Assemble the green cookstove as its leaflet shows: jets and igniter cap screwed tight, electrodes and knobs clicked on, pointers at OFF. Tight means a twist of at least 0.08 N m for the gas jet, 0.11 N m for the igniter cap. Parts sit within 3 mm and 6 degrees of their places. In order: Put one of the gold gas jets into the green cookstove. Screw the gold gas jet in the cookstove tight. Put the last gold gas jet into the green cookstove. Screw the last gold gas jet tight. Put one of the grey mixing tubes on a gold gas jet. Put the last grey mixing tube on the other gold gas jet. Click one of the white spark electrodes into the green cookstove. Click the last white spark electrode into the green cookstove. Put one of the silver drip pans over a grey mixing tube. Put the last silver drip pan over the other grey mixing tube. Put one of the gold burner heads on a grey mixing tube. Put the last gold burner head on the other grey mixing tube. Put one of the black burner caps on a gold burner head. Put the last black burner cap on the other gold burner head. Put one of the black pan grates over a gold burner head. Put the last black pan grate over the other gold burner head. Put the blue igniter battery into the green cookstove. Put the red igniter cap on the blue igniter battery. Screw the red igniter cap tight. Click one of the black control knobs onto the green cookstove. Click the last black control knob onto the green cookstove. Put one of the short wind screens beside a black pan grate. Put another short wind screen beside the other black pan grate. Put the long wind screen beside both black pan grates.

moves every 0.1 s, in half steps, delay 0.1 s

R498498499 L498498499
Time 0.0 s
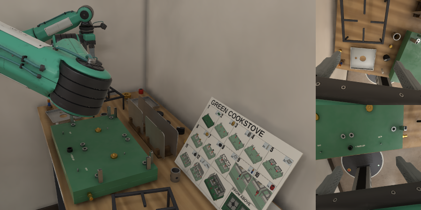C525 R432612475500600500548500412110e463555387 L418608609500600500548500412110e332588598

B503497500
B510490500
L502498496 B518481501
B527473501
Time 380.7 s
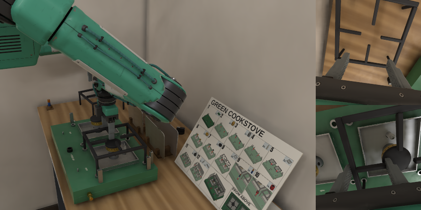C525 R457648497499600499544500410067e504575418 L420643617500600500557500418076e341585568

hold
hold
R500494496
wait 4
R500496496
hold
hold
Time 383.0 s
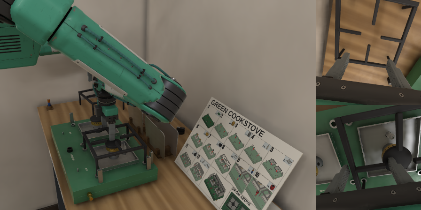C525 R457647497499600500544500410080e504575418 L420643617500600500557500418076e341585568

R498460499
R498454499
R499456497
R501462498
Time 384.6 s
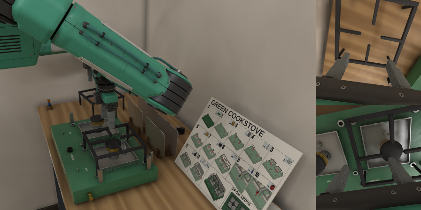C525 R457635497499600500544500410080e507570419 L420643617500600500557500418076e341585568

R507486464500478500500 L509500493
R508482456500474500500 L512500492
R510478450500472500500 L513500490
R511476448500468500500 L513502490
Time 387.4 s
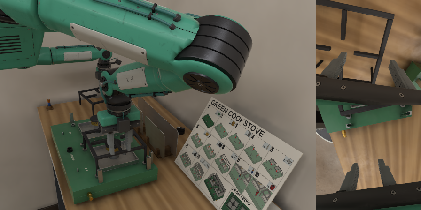C525 R476625434500600500590500544040e521531362 L436654610500600500557500418088e355591565

hold
L498504499
L498510499
L498518499
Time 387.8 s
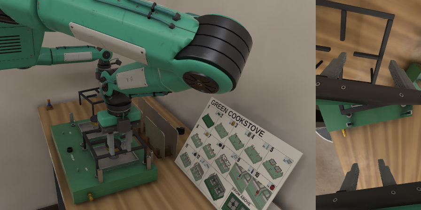C525 R476624434500600500590500544040e521531362 L436655610500600500557500418088e355592565

L498524499
L499526497
L499526497
L496518498
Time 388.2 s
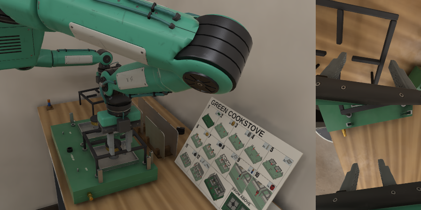C525 R476624434500600500590500544040e521531362 L437660610500600500558500418088e357592564

L498508499
L498502499
hold
hold
L498498499502500501460
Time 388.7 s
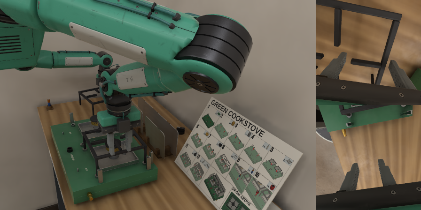C525 R476624434500600500590500544040e521531362 L436663610500600500557500418088e357593563

L498498499502500501460
L499498497501500498460
L498498499501500498490
L498498499500500500490
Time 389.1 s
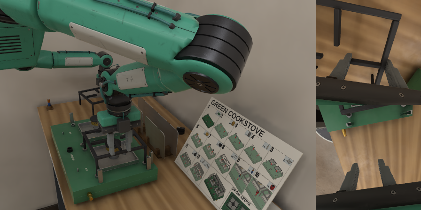C525 R476624434500600500590500544040e521531362 L436663610500600500557500418067e357593563

L498498499500500500490
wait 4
L499484497
L499468497
L497448501
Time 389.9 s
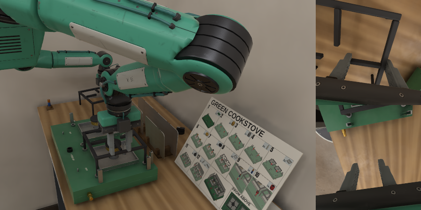C525 R476624434500600500590500544040e521531362 L436661610501600499557499418067e357593563

L498434499
L498430499
L498432499
L498430499
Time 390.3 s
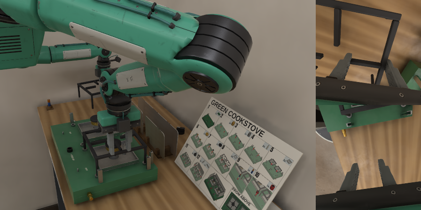C525 R476624434500600500590500544040e521531362 L436649610501600499558499418067e354591566

L500428500
L500428500
L499430493
L492438477502502501500
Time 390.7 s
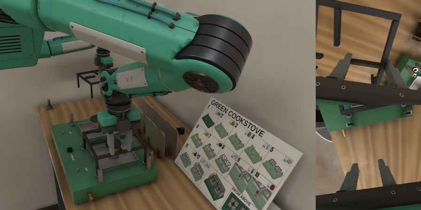C525 R476624434500600500590500544040e521531362 L436634610501600499558499418067e353588569

L486450461
L481470446502504501500
L480488439
L481494438501504503500
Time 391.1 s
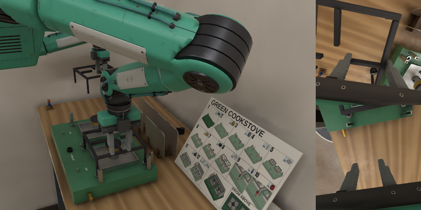C525 R476624434500600500590500544040e521531362 L433626601501600500556499417067e348587568

L481494438501504503500
L478496439502504501500
L476496438502504501500
L479494437502504501500
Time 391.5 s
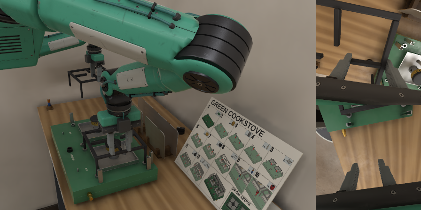C525 R476624434500600500590500544040e521531362 L429627588501600499554499416067e342589563

L482494436504504502500e473488502
L485494433502504501500e476486505
L491494435501504503500
L500494435501504503500
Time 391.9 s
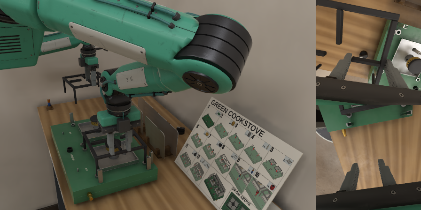C525 R476624434500600500590500544040e521531362 L426626574501600500551499414067e335588561

L510492437502504501500e511504500
L519492436e520498515
L523494436502504501500e533510505
L527494437e538516499
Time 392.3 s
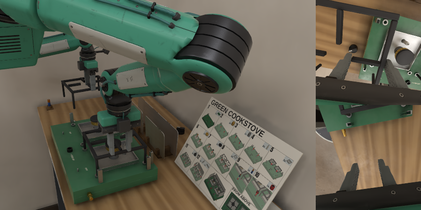C525 R476624434500600500590500544040e521531362 L429626560501600499550499413067e336589560

L528494440502502501500e539508510
L526496439502502501500e541510506
L522496442502504501500
L521494441e540518489
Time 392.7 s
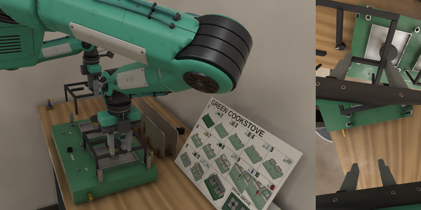C525 R476625434500600500590500544040e521531362 L435626547500600500548499412067e344592560

L522494442502502501500e542508503
L522494442e546510500
L522494442502504501500e547518487
L521492440e549512497
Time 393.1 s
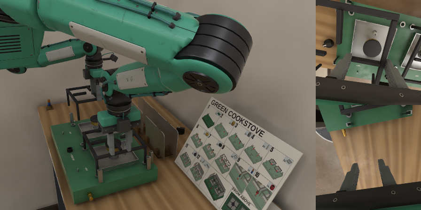C525 R476624434500600500590500544040e521531362 L441626534500600499547499412067e352595559

L520494439502502501500e550508500
L520508443502504501500
L517522449
L510538467
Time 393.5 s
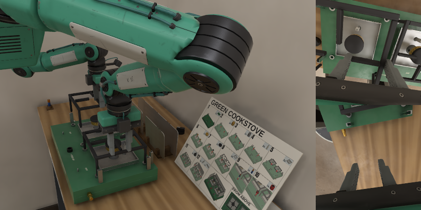C525 R476624434500600500590500544040e521531362 L446628521500600500544499410067e362598556

L502550486
L497550497
L496540500
L497530501
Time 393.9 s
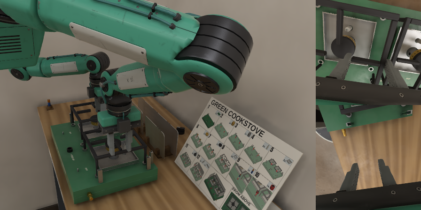C525 R476624433500600500590500544040e521531362 L447640518501600499544499410067e361600552

L497520501
L498508499
L498502499
hold
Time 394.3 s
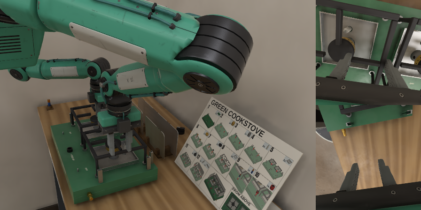C525 R476625433500600500590500544040e521531362 L447644518500600501544501410067e361600551

hold
hold
L497496501
hold
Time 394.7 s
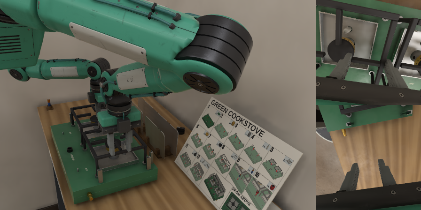C525 R476625433500600500590500544040e521531362 L447644518500600501544501410067e361600551

L497494501
hold
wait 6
L497496501
hold
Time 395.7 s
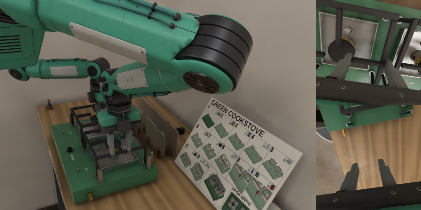C525 R476624434500600500590500544040e521531362 L447644518500600500544500410067e360600552

L497496501
L497496501
L497498501
L498498499504500502500
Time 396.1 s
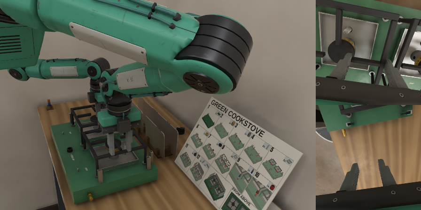C525 R476624433500600500590500544040e521531362 L447644518501600499544499410067e360600552

L498498499
L497498501
L497498501
L497498501
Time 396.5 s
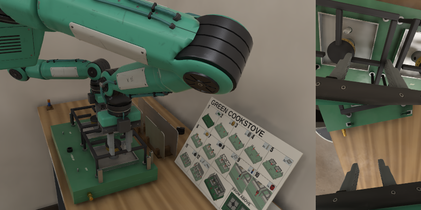C525 R476624433500600500590500544040e521531362 L447645518500600500544500410067e360600552

L498498499
L498498499
L496498498
L496500500
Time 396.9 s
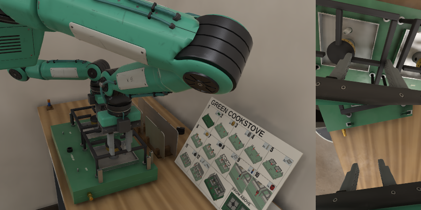C525 R476624433500600500590500544040e521531362 L447646518500600501544500410067e360600551

hold
L498494499500500500500
hold
hold
hold
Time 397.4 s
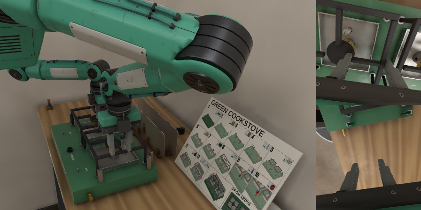C525 R476624433500600500590500544040e521531362 L447646518500600501544501410067e360600551

hold
hold
L497498501498500499514
L497498501498500499508
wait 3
